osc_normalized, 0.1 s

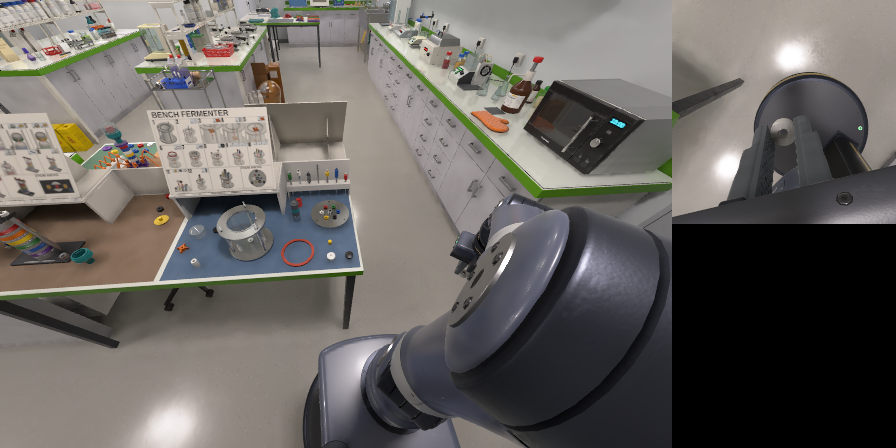R 254 -200 258, 11 -9 -99, -64 -77 0, 19. Base. Head -6 49. Camera 17 145 751, 65 -7 -75, -11 -99 0

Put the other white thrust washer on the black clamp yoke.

[0.000, 0.000, 0.000, 0.000, 0.000, 0.000, 0.75, 0.003, 0.020, 0.000, 0.000, 0.000]
